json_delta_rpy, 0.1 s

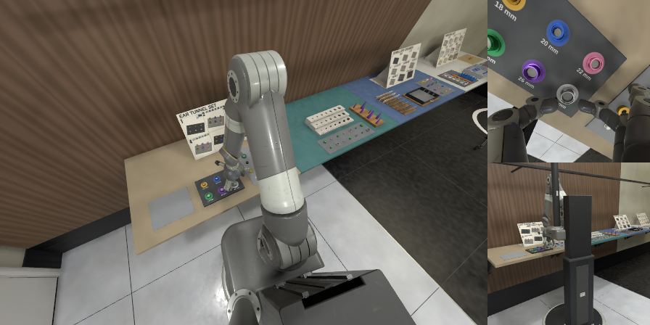R 450 64 45, 1 -1 -100, 72 -70 2, 31, tips 0 -29 157, 30 111 168, 0 25 160, -30 111 168. Base. Camera 10 137 870, 55 -16 -82, -28 -96 0

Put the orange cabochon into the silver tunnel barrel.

{"arm": {"position": {"x": 8.2, "y": -8.8, "z": 8.3}, "thumb": {"thumb_x": 0.0, "thumb_y": 1.9, "thumb_z": -0.2}, "index": {"index_x": 0.0, "index_y": 3.2, "index_z": -2.5}, "middle": {"middle_x": 0.0, "middle_y": -2.1, "middle_z": -0.3}, "ring": {"ring_x": 0.0, "ring_y": 3.3, "ring_z": -3.3}}}
